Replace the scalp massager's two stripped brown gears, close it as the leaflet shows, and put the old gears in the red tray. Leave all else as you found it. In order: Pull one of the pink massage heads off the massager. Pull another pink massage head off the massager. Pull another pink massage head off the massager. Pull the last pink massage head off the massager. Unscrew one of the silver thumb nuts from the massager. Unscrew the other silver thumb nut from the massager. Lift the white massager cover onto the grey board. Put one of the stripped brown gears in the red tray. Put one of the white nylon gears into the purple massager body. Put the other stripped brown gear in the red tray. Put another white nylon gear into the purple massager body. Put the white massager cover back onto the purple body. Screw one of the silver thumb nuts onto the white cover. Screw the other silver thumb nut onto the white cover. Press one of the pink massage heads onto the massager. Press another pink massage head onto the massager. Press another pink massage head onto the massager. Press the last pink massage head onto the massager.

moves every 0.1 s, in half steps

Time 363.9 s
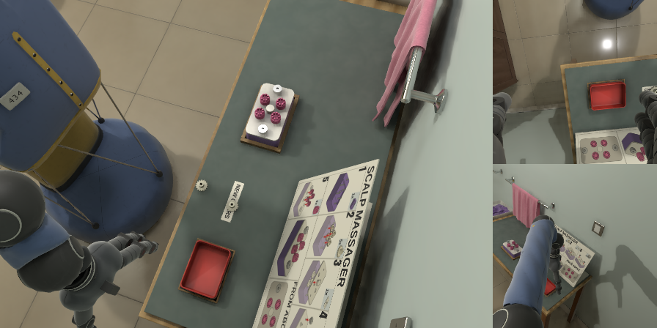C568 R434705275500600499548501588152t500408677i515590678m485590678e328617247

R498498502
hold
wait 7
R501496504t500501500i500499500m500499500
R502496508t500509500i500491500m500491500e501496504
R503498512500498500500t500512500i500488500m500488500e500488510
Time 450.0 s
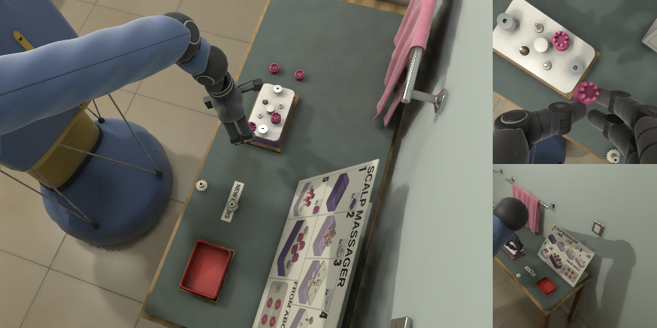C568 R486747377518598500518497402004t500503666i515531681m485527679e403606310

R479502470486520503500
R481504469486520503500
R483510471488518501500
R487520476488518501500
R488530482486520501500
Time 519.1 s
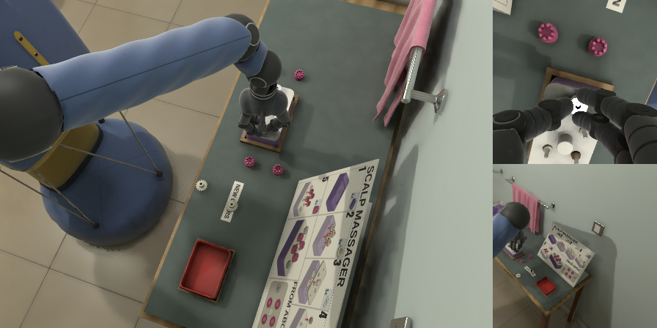C568 R501757381500600500400500508000t500487675i515511677m485508676e421620320

R498496502500462500500t500508497i500494498m500497499e496486517
R498496502500462498500t500509496i500493497m500496498
R498496502500462498500t500508497i500494498m500496499
R498498502500462500500t500506498m500497499
R498498502500462500500i500495498
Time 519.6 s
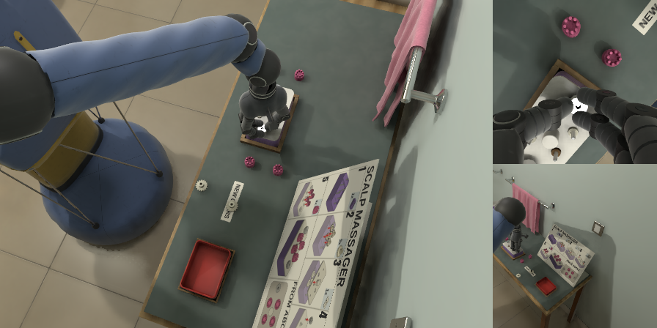C568 R501757381500600500404500473000t500487675i515511677m485508676e419616324

R498498502500464500500i500494498
R498498502500464500500
R500496502500462500500e496488517
R500496500500462500500
R498496502500462500500t500507498i500493498m500496499
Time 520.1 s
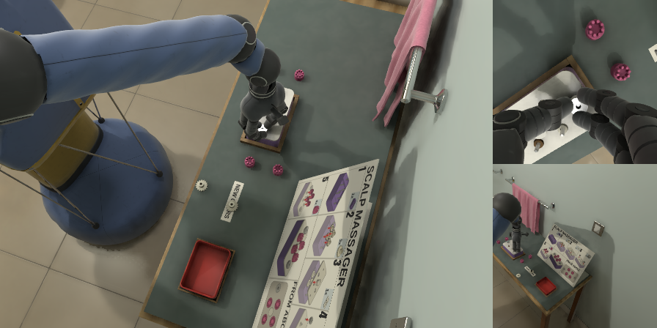C568 R500757381500600500417500445001t500487675i515512677m485508676e418613329

R498496502500462500500t500509497i500492497m500495498e500502500
R498496502500462500500t500507497i500493497m500496498e505510487
R498498502500462500500t500507497m500496498
R498498502500462500500
R498496502500464500500t500508497i500492497m500495498
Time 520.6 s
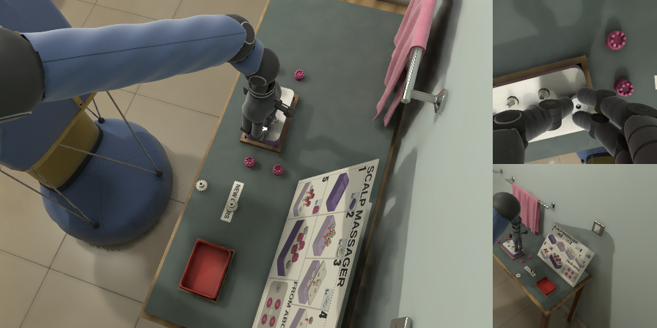C568 R500757381500600500441500419000t500487676i515512677m485508676e418612329

R500496502500464500500t500510496i500491497m500494498e502504498
R500496500500462500500t500507497i500493497m500496498e505512487
R498498500500462500500m500495498
R498498500500462500500t500508497i500491497m500494498
R500496502500462500500t500510496i500491497m500494498e503504497
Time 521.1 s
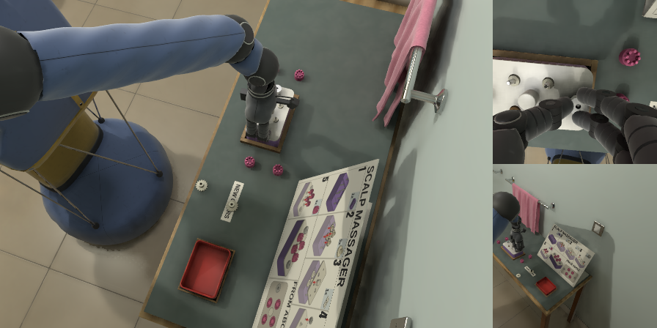C568 R500757381500600500475500403000t500487676i515511677m485507677e417612329

R500498502500462500500t500511495i500490496m500493497e507512484
R500498500500462500500
R500498500500462500500t500511495i500489496
R500498502500464498500i500490496
R500498502500464498500e502504498
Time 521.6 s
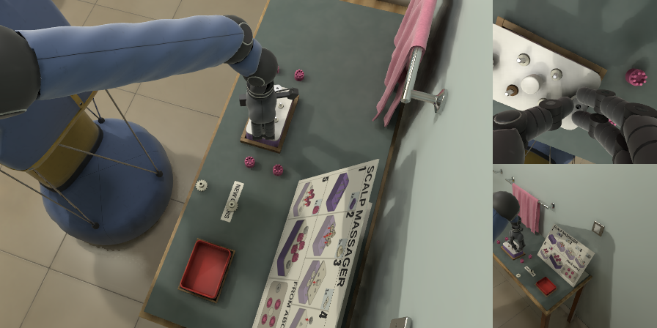C568 R499757381500600500506500400000t500487676i515511677m485507677e417611329

R500498502500462500500e507514486
R500498500500462500500
R500498502500462500500
R500498502500462500500
R500498502500466500500e505506497
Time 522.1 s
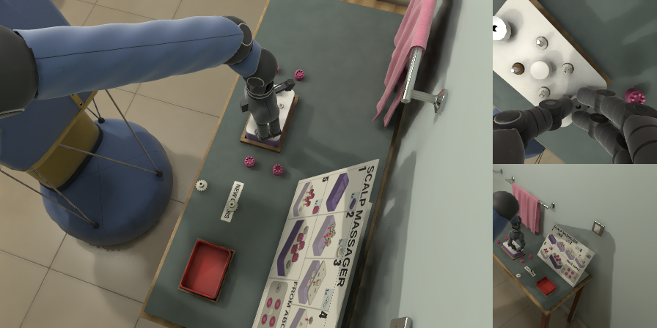C568 R499756381500600500543500410000t500487676i515511677m485507676e416611329

R500498502500472500500e510516481
R500498502500484500500
hold
hold
hold
Rt500506498i500495498m500497499
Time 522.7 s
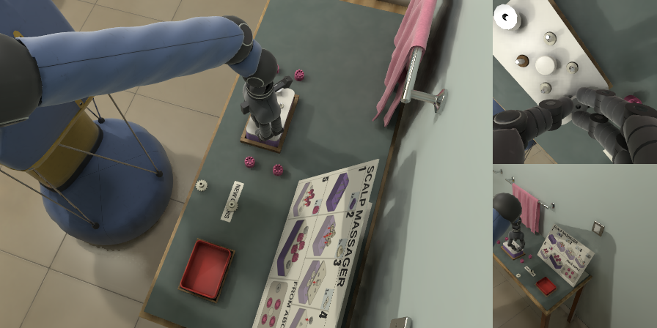C568 R499756380500600501551501414000t500487676i515511677m485507676e417612327

R498496502t500499500i500499500m500499500
Rt500498500i500502500m500502500
Rt500498500i500503500m500503500
Rt500497500i500504500m500505500
Rt500492500i500509500m500513501
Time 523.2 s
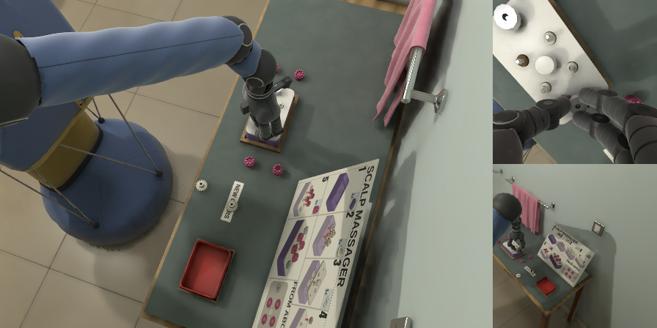C568 R499756380500600501551501414004t500484676i515513677m485508676e417612327

Rt500490500i500512500m500519501
Rt500493500m500519501
Ri500505501m500512501
Ri500501501m500502501
R498500500m500497500
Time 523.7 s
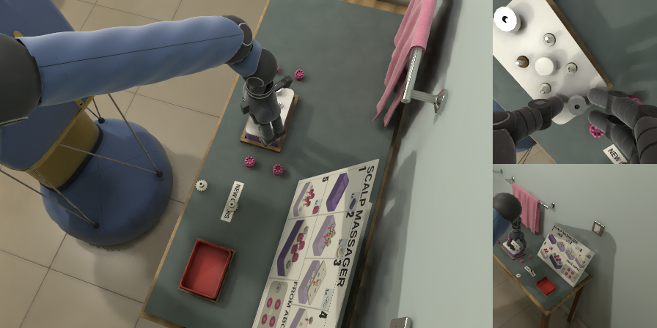C568 R499756381500600500551500414030t500474676i515525678m485529678e417612327

Rm500496500
R498500500m500497500
hold
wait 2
Rt500504500i500494500m500495500
hold
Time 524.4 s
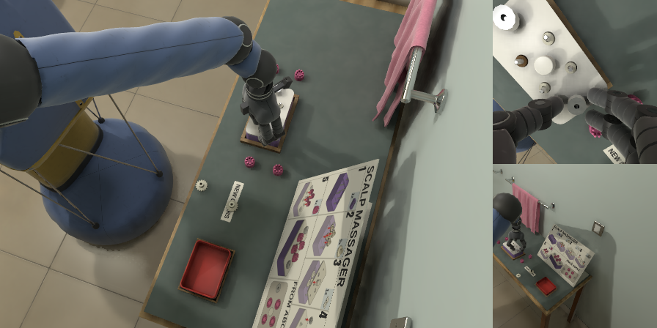C568 R499757380500600500551500414026t500475676i515524678m485524678e417612327

Rt500504501i500494500m500495500
Rt500504501i500494500m500495500
Rt500505500i500494500m500495500
Rt500503500i500499500m500495500
Rt500502499i500498499m500499500
Rt500505498i500496498m500498499
Rt500507497i500494498m500496498
R498498502t500505498i500495498m500497498
